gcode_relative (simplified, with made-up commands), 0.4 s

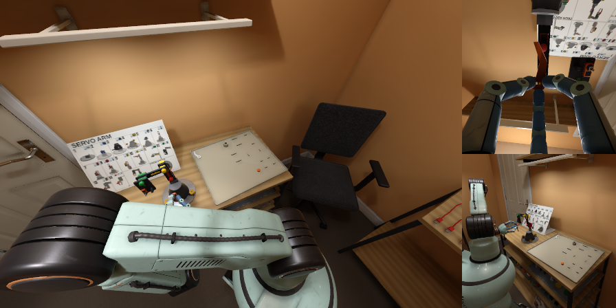R 370 98 990, 88 -47 1, 42 79 45, 12, tips 0 -14 145, 13 7 145, -12 7 145. Base. Head -48 48. Camera 23 151 1553, 45 -50 -74, -74 -67 0

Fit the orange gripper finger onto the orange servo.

G91 G1 X42.1 Y62.4 Z-8.0 A0.1 B-0.9 C3.6 S0.0
